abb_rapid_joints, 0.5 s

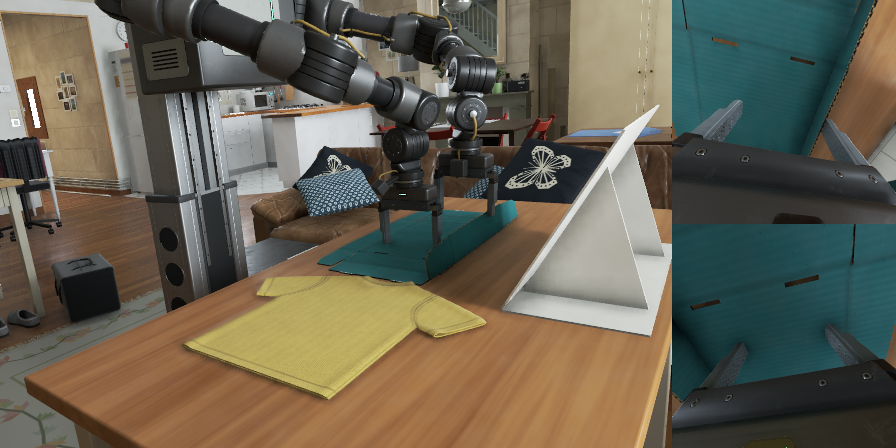R joints 64 -10 -102 61 -70 -19 76, 451 47 15, 0 0 -100, -99 11 0, 110. L joints 74 16 -104 73 -70 -7 49, 535 165 63, -4 1 -100, 99 -14 -4, 110. Torso joints 836. Base. Camera 862 -961 338, -49 84 -24, 87 49 -8
T_ROB_R: MoveAbsJ [63.6,-9.8,-102.0,60.5,-70.5,-18.9,76.2], vmax, fine, tool0;
T_ROB_R: g_MoveTo 109.8;
T_ROB_L: MoveAbsJ [73.9,16.5,-103.8,72.8,-69.7,-7.5,48.7], vmax, fine, tool0;
T_ROB_L: g_MoveTo 110.0;
Set_torso [835.7];
Set_base [0.0,0.0,0.0];

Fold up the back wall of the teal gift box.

T_ROB_R: MoveAbsJ [62.8,-10.0,-102.5,58.2,-69.3,-18.6,75.3], vmax, fine, tool0;
T_ROB_R: g_MoveTo 110.0;
T_ROB_L: MoveAbsJ [71.8,18.1,-103.9,76.6,-69.3,-9.6,50.6], vmax, fine, tool0;
Set_torso [834.7];
